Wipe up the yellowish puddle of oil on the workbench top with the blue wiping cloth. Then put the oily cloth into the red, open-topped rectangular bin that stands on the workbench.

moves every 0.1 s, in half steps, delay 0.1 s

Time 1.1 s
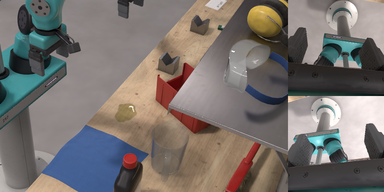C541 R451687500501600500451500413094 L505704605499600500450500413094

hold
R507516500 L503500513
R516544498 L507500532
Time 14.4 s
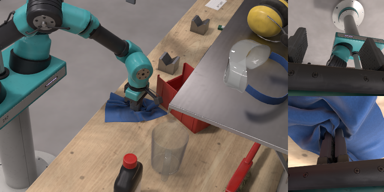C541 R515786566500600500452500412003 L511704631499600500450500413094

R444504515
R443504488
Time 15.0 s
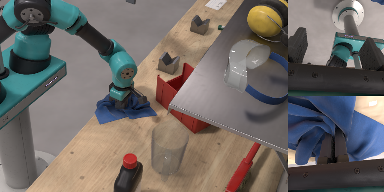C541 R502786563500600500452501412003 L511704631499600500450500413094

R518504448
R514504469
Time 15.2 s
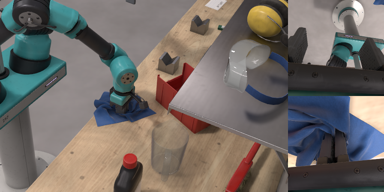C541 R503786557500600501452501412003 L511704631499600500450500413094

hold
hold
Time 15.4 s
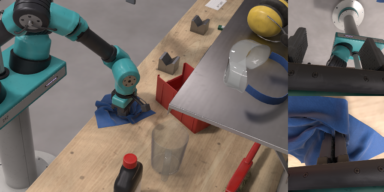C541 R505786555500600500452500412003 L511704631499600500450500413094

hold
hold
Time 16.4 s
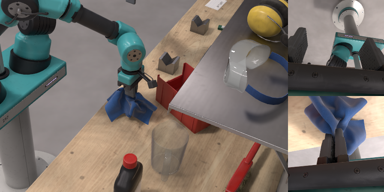C541 R510759555505600500448503415003 L511704631499600500450500413094

R543408510501514484500
R550412512502516483500
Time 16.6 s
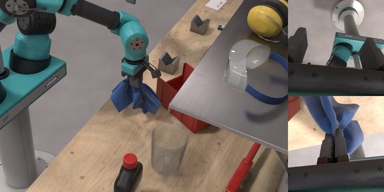C541 R514749556510599500444506417003 L511704631499600500450500413094

R561418514502516483500
R572432515502516483500
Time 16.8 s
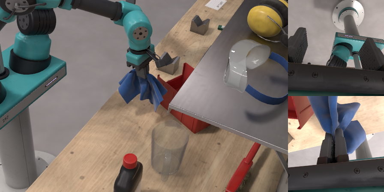C541 R521736558518598500439511422003 L511704631499600500450500413094

R586448520503514480500
R595464523503514480500
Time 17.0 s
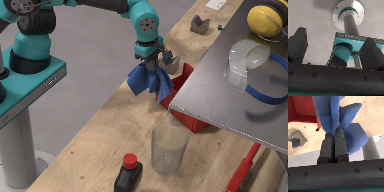C541 R529729560524597499435516426003 L511704631499600500450500413094

R599480525502512483500
R601490523502512483500
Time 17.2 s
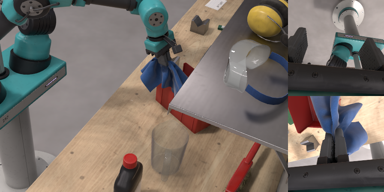C541 R540726562531595499433521429003 L511704631499600500450500413094

R600494522503512485500
R594496521503510485500
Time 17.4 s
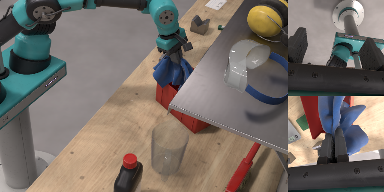C541 R551725565536593499431525432003 L511704631499600500450500413094

R580498519502508486500
R559498515501506489500
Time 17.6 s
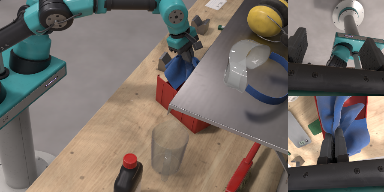C541 R561724567540592498430530435003 L511704631499600500450500413094

R532500509
hold
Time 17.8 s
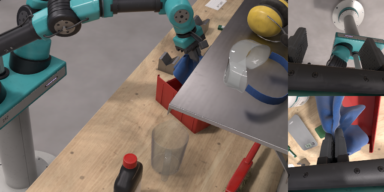C541 R566724569543590498430532437003 L511704631499600500450500413094

hold
hold
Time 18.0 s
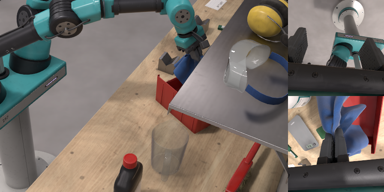C541 R566724569544590498430533437003 L511704631499600500450500413094

hold
R500500500502500499500
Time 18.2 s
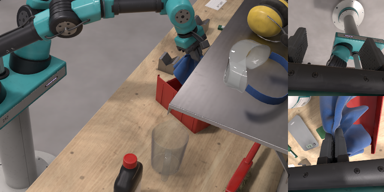C541 R566724569544590498430533437003 L511704631499600500450500413094

hold
hold
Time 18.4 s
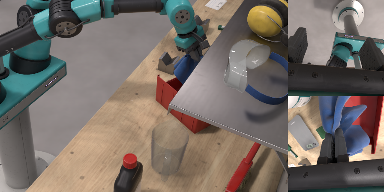C541 R566724569544590498430533437003 L511704631499600500450500413094

hold
hold
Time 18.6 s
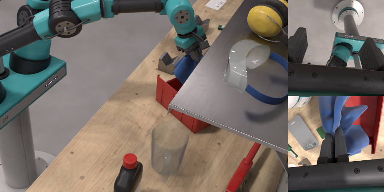C541 R566724569544590499430533437003 L511704631499600500450500413094

hold
hold
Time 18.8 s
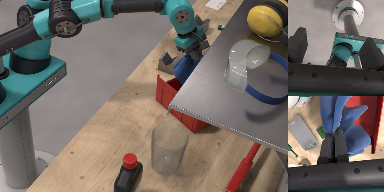C541 R566724569544590499430533437003 L511704631499600500450500413094

hold
hold
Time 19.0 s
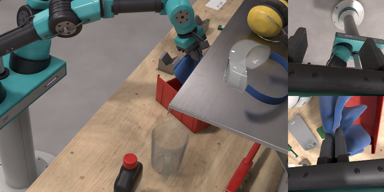C541 R566724569544590499430533437003 L511704631499600500450500413094

hold
hold
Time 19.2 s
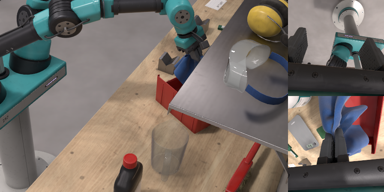C541 R566724569544590499430533437003 L511704631499600500450500413094

hold
hold
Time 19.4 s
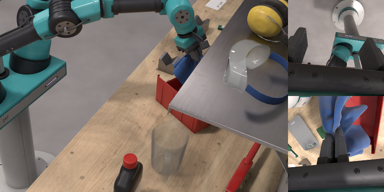C541 R566724569544590499430533437003 L511704631499600500450500413094

hold
hold
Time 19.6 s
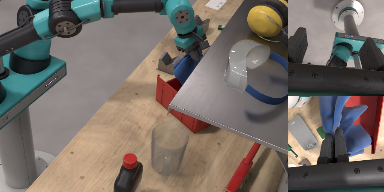C541 R566724569544590499430533437003 L511704631499600500450500413094

hold
hold
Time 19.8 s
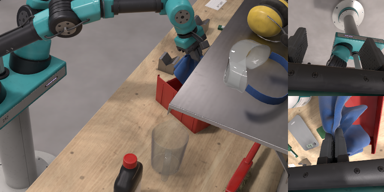C541 R566724569544590499430533437003 L511704631499600500450500413094

hold
hold
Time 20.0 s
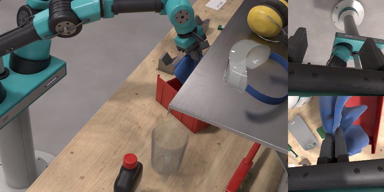C541 R566724569544590499430533437003 L511704631499600500450500413094

hold
hold
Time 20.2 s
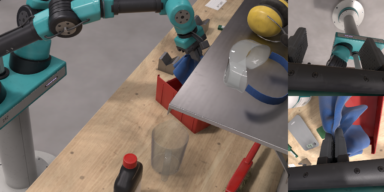C541 R566724569544590499430533437003 L511704631499600500450500413094

hold
hold
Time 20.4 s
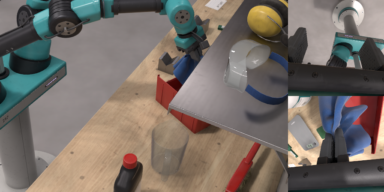C541 R566724569544590499430533437003 L511704631499600500450500413094

hold
hold
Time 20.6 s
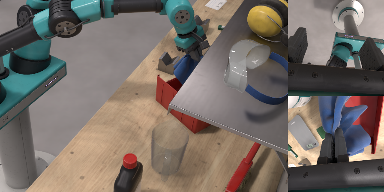C541 R566724569544590499430533437003 L511704631499600500450500413094

hold
hold
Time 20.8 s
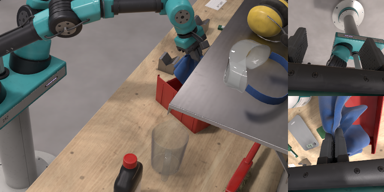C541 R566724569544590499430533437003 L511704631499600500450500413094

hold
hold
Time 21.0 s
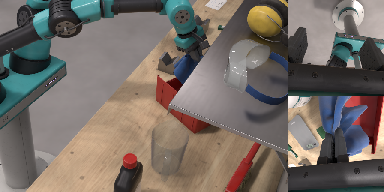C541 R566724569544590499430533437003 L511704631499600500450500413094

hold
hold
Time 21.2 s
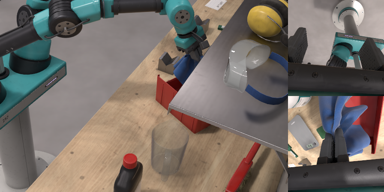C541 R566724569544590499430533437003 L511704631499600500450500413094

hold
hold
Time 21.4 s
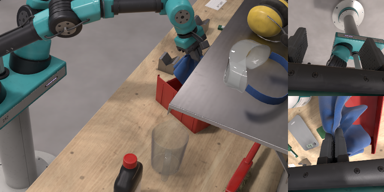C541 R566724569544590499430533437003 L511704631499600500450500413094

R500524500501502504500
R502552499500502510500
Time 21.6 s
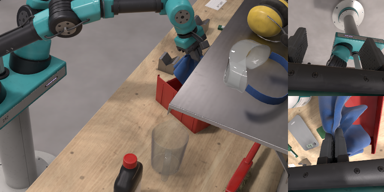C541 R566724569544590499430533437003 L511704631499600500450500413094

R503574500500500513500
R500584500501500514500
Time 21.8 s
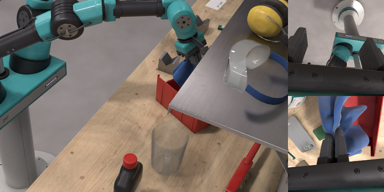C541 R567731569540592498428530437003 L511704631499600500450500413094

R500592500502500516500
R500592500501500517500
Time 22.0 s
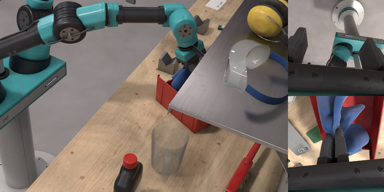C541 R567741569534594499427526437003 L511704631499600500450500413094

R500588500499500516500
R500580500501500514500
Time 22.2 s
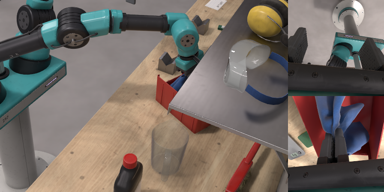C541 R567748569530595499426523437003 L511704631499600500450500413094

R500564500501500512500
R500546500500500507500
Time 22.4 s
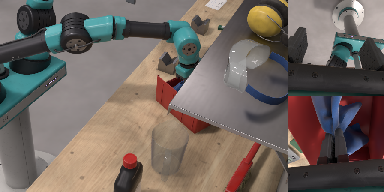C541 R567757569524597499425519437003 L511704631499600500450500413094

R500524500
R500508500500500503500
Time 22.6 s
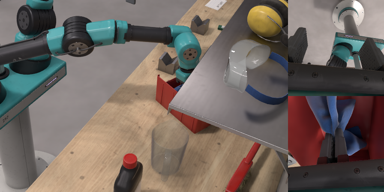C541 R567763569521598500424516437003 L511704631499600500450500413094

hold
hold
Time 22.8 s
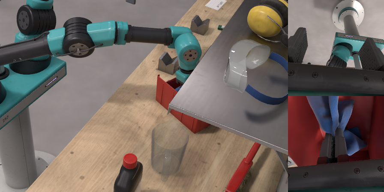C541 R567764569520598499424515437003 L511704631499600500450500413094

hold
hold
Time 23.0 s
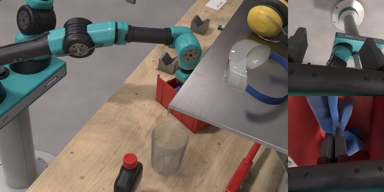C541 R567764569520598499424515437003 L511704631499600500450500413094

hold
R500500500500500500539
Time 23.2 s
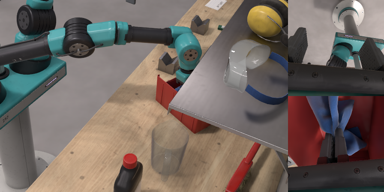C541 R567764569520598499424515437003 L511704631499600500450500413094

hold
hold
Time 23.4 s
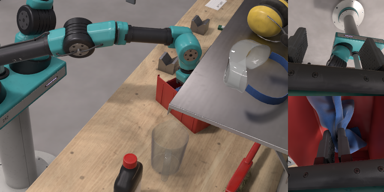C541 R567764569520598499424515437015 L511704631499600500450500413094

hold
hold
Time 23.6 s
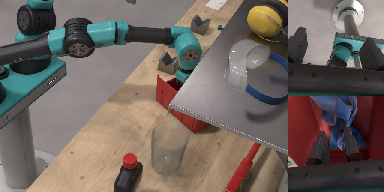C541 R567764569520598499424515437028 L511704631499600500450500413094

hold
hold
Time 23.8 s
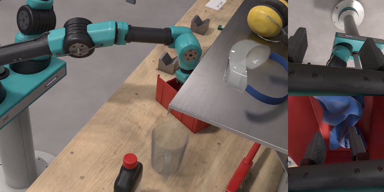C541 R567764569520598499424515437042 L511704631499600500450500413094

R496484501
R490460500
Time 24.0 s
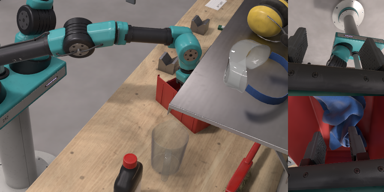C541 R567764569520598499424515437042 L511704631499600500450500413094

R480434500
R474422499500500500517
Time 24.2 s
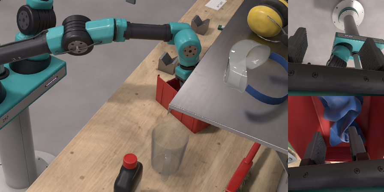C541 R565758569521598499424516437042 L511704631499600500450500413094

R466416501
R457420503500500500539
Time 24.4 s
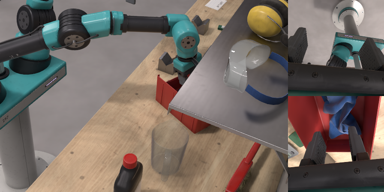C541 R562749569521598499424516437047 L511704631499600500450500413094

R448424502
R446434501500500500534
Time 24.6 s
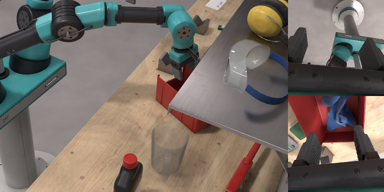C541 R557740569521598499424516437065 L511704631499600500450500413094

R451444502
R461458502
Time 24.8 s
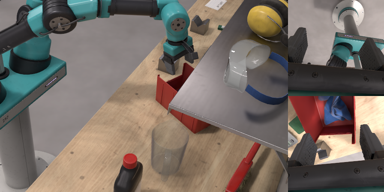C541 R551733569521598499424516437083 L511704631499600500450500413094

R476476501
hold
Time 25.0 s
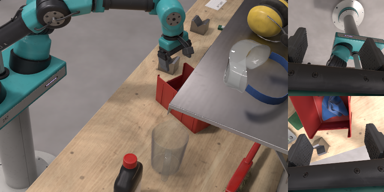C541 R547729569521598499424516437094 L511704631499600500450500413094

hold
hold
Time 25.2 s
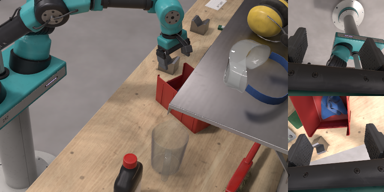C541 R547729569521598499424516437094 L511704631499600500450500413094

hold
hold
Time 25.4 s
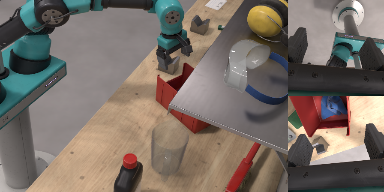C541 R547729569521598499424516437094 L511704631499600500450500413094

hold
hold
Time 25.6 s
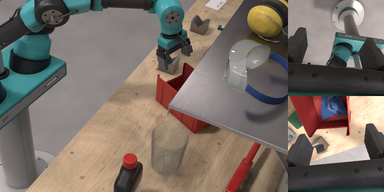C541 R547729569521598499424516437094 L511704631499600500450500413094

hold
hold
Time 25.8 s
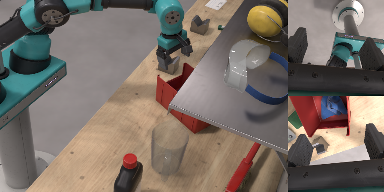C541 R547729569521598499424516437094 L511704631499600500450500413094

hold
hold
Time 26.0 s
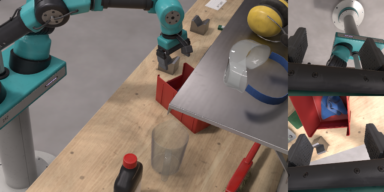C541 R547729569521598499424516437094 L511704631499600500450500413094

hold
hold
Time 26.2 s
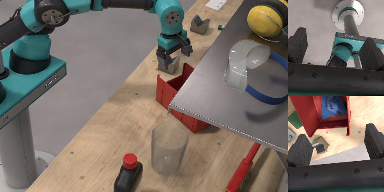C541 R547729569521598499424516437094 L511704631499600500450500413094

hold
hold
